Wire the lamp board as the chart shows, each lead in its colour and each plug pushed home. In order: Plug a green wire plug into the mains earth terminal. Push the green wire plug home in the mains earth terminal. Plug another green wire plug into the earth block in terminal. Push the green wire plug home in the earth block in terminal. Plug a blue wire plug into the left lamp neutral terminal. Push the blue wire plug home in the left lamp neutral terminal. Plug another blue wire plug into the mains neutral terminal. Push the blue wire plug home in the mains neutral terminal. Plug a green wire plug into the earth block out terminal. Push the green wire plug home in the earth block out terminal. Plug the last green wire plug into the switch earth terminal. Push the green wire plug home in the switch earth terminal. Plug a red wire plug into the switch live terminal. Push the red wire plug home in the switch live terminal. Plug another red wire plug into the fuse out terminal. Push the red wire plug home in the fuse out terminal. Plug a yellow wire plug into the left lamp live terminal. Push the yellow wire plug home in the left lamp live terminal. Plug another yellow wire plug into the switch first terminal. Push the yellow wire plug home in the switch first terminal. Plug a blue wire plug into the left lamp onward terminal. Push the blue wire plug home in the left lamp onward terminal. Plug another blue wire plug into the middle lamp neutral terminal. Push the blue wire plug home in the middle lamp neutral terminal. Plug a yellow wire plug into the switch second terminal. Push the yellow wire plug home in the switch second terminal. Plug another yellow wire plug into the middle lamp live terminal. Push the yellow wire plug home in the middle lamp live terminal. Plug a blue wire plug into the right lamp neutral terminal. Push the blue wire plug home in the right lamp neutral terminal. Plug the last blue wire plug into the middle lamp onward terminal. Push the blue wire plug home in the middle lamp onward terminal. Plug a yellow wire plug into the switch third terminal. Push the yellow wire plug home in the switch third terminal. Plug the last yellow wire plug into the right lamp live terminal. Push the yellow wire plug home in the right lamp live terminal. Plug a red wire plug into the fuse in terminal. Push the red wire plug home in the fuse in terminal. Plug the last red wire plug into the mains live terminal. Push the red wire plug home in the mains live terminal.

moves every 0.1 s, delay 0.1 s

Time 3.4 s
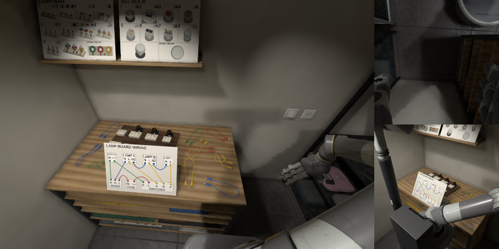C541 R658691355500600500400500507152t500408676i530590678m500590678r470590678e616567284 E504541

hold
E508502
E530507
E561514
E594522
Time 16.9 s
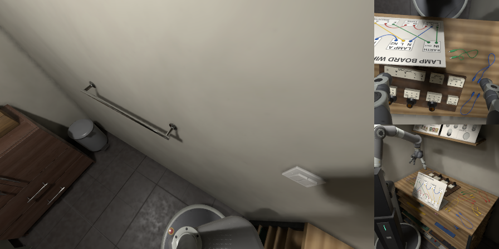C558 R633631134500600500550500587152t500407676i530625657m500590678r470625657e555525183 E575558

B499499420
B499499420
B499499420
B499499421
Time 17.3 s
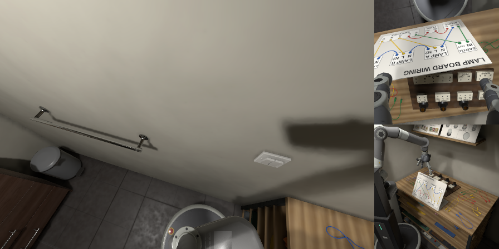C558 R633631134500600500550500587152t500407676i530625657m500590678r470625657e555525182 E575558

B499499423
B499499426
B499499431
B499499436
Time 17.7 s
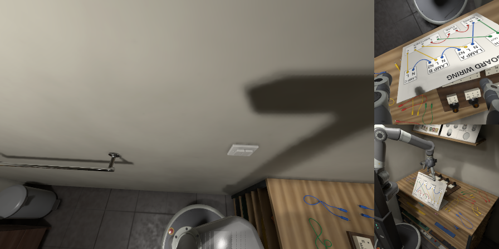C558 R633631134500600500550500587152t500407676i530625657m500590678r470625657e555525182 E575558

B499499442
B499499448
B499499455
B499499463
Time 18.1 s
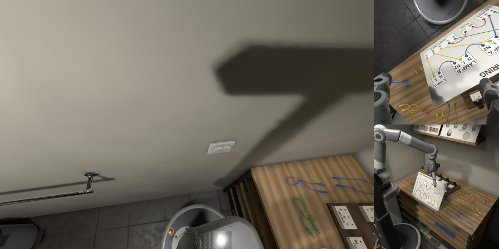C558 R633631134500600500550500587152t500407676i530625657m500590678r470625657e555525182 E575558

R500500501 B499499471
B499499479
R501499501 B499499488
R501499501
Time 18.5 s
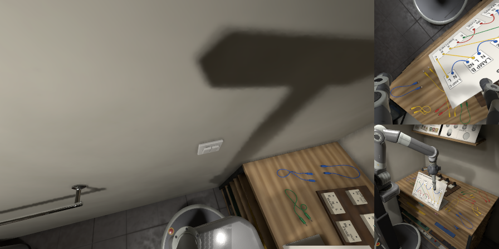C558 R633631135500600500550500587152t500407676i530625657m500590678r470625657e555525182 E575558

hold
hold
hold
B500500500 E496500
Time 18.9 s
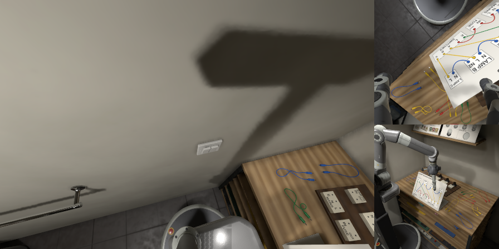C558 R633631135500600500550500587152t500407676i530625657m500590678r470625657e555525182 E575558

E480500
E453499
E421497
E392496
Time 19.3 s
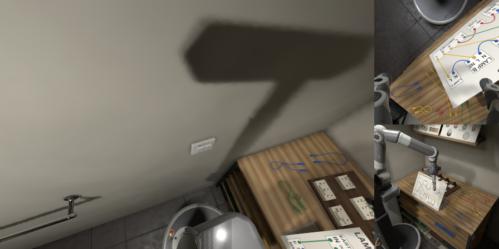C558 R644631151500600500539500592152t500407676i530625657m500590678r470625657e561525189 E568558

E368495
E352495
E344495
E346495
